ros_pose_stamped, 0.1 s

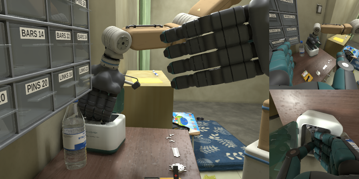R 686 -385 117, 16 -28 -95, 67 73 -10, 0, tips 0 -10 179, 43 12 183, 14 12 183, -14 11 183, -43 11 183. L 639 13 342, 6 -97 -24, -99 -9 10, 156, tips 0 97 180, 43 -93 183, 14 -93 183, -14 -93 183, -43 -93 183. Camera 1039 292 361, -60 -77 -20, -79 61 0
right_pose: {position: {x: 0.6861, y: -0.3855, z: 0.1172}, orientation: {x: 0.349, y: 0.923, z: -0.104, w: 0.127}}
right_gripper: {position: 0.0000}
right_thumb: {thumb_x: 0.0000, thumb_y: -0.0101, thumb_z: 0.1793}
right_index: {index_x: 0.0427, index_y: 0.0115, index_z: 0.1834}
right_middle: {middle_x: 0.0142, middle_y: 0.0116, middle_z: 0.1835}
right_ring: {ring_x: -0.0142, ring_y: 0.0115, ring_z: 0.1834}
right_little: {little_x: -0.0427, little_y: 0.0115, little_z: 0.1834}
left_pose: {position: {x: 0.6393, y: 0.0133, z: 0.3423}, orientation: {x: 0.603, y: -0.508, z: 0.426, w: 0.444}}
left_gripper: {position: 0.1564}
left_thumb: {thumb_x: 0.0000, thumb_y: 0.0966, thumb_z: 0.1802}
left_index: {index_x: 0.0427, index_y: -0.0934, index_z: 0.1834}
left_middle: {middle_x: 0.0142, middle_y: -0.0934, middle_z: 0.1834}
left_ring: {ring_x: -0.0142, ring_y: -0.0934, ring_z: 0.1834}
left_little: {little_x: -0.0427, little_y: -0.0934, little_z: 0.1834}

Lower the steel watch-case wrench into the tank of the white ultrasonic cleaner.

right_pose: {position: {x: 0.6859, y: -0.3852, z: 0.1171}, orientation: {x: 0.349, y: 0.923, z: -0.104, w: 0.127}}
right_thumb: {thumb_x: 0.0000, thumb_y: -0.0071, thumb_z: 0.1773}
right_index: {index_x: 0.0427, index_y: 0.0095, index_z: 0.1824}
right_middle: {middle_x: 0.0142, middle_y: 0.0096, middle_z: 0.1825}
right_ring: {ring_x: -0.0142, ring_y: 0.0095, ring_z: 0.1824}
right_little: {little_x: -0.0427, little_y: 0.0095, little_z: 0.1824}
left_pose: {position: {x: 0.6392, y: 0.0134, z: 0.3423}, orientation: {x: 0.602, y: -0.508, z: 0.427, w: 0.443}}
